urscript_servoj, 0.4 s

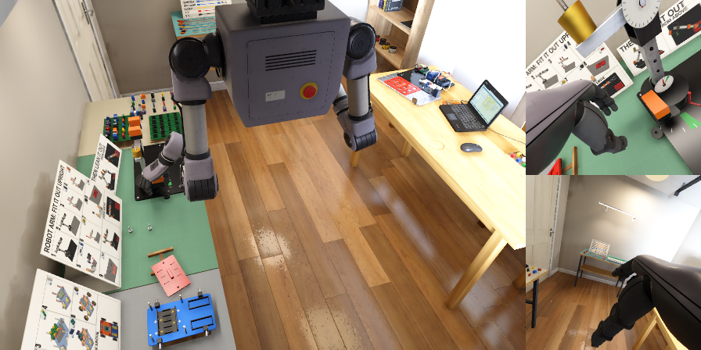R joints -8 14 136 10 -64 29, 473 -277 1247, 43 27 -86, 90 -22 38, 96, tips 15 -12 123, 26 105 124, 5 106 125, -16 106 122, -40 102 103. L joints -24 5 99 -33 -79 100, 243 401 943, 0 -1 -100, 1 -100 1, 48, tips 15 -16 124, 23 -79 125, 5 -80 125, -14 -78 122, -34 -77 109. Torso joints 795. Base. Camera -831 280 1947, 70 -20 -69, -27 -96 0
servoj([-0.1381, 0.2462, 2.3732, 0.1747, -1.1198, 0.5047]) # right
rq_move(0) # right
set_thumb([0.015, -0.012, 0.123]) # right
set_index([0.026, 0.105, 0.124]) # right
set_middle([0.005, 0.106, 0.125]) # right
set_ring([-0.016, 0.106, 0.122]) # right
set_little([-0.040, 0.102, 0.103]) # right
servoj([-0.4205, 0.0825, 1.7305, -0.5688, -1.3721, 1.7431]) # left
rq_move(127) # left
set_thumb([0.015, -0.016, 0.124]) # left
set_index([0.023, -0.079, 0.125]) # left
set_middle([0.005, -0.080, 0.125]) # left
set_ring([-0.014, -0.078, 0.122]) # left
set_little([-0.034, -0.077, 0.109]) # left
set_torso([0.795])
set_base([0.000, 0.000, 0.0000])

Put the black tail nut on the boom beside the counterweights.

servoj([-0.1390, 0.2494, 2.3732, 0.1777, -1.1189, 0.5071]) # right
servoj([-0.2775, 0.0236, 1.4837, -0.6355, -1.3193, 1.8429]) # left
rq_move(160) # left
set_thumb([0.015, -0.022, 0.124]) # left
set_index([0.023, -0.074, 0.125]) # left
set_middle([0.005, -0.076, 0.125]) # left
set_ring([-0.014, -0.076, 0.122]) # left
set_little([-0.035, -0.077, 0.109]) # left
